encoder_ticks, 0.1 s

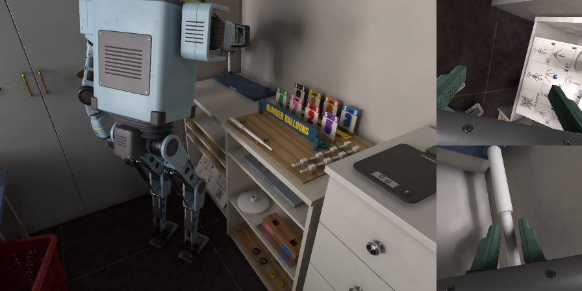R joints 94 -1 -96 47 34 -40 -113, 745 22 941, 80 16 -57, -20 98 0, 26. L joints 1 25 -48 46 -138 -22 -114, 132 298 441, 55 -22 -80, 66 -48 58, 110. Torso joints 474. Base. Camera -876 -774 1435, 73 40 -55, 47 -88 -3
3118,2037,955,2578,2430,1591,758,26,2056,2338,1506,2568,482,1803,748,110,474,0,0,2048

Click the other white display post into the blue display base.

3126,2072,956,2657,2410,1552,788,26,2055,2338,1507,2569,482,1803,747,110,474,0,0,2048
